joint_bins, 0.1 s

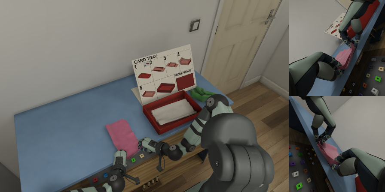R joints 103 26 28 128 -42 57 -90, 465 -34 17, 43 24 -87, 76 43 49, 0, tips 14 37 102, 17 49 105, 4 50 105, -11 44 102. L joints 90 44 44 131 -38 55 -107, 462 66 18, 44 -22 -87, -78 39 -49, 0, tips 13 -33 103, 20 -44 105, 4 -44 105, -11 -39 102. Torso joints 731. Base. Camera 8 190 911, 63 -33 -71, -46 -89 0

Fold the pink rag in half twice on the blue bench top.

138 129 133 132 155 129 152 0 128 128 128 128 128 128 128 128 128 128 127 128 139 129 131 132 154 132 152 0 128 128 128 128 128 128 128 128 128 128 128 128 128 128 128 128
